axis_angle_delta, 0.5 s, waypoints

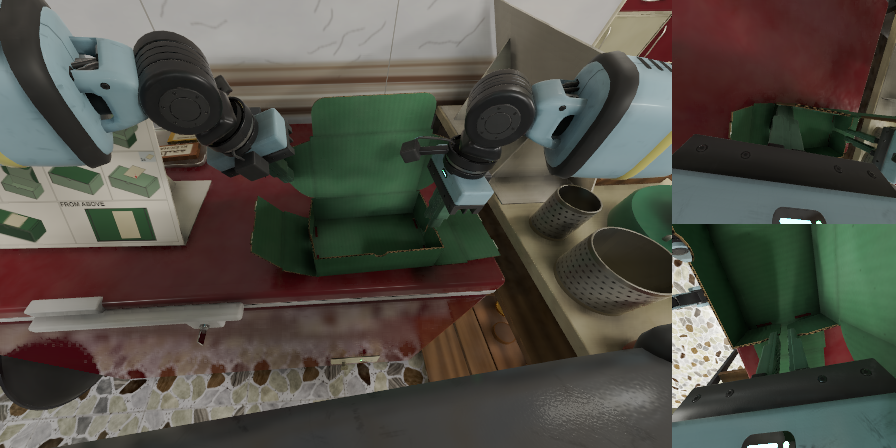R 477 -234 67, 2 7 -100, 100 -5 1, 12. L 553 28 135, 31 -38 -87, -11 -92 37, 0. Base. Head -8 52. Camera 204 -10 430, 61 -9 -79, -14 -99 0

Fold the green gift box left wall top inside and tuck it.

right position: 0.0 -0.1 -0.7; rotation: 0.34 0.91 0.24 0.9; gripper: 1.3
left position: -2.7 2.5 0.1; rotation: 0.51 0.86 -0.06 0.4; gripper: 1.4
base: 0.0 0.0 0.0
head: -0.6 -0.1
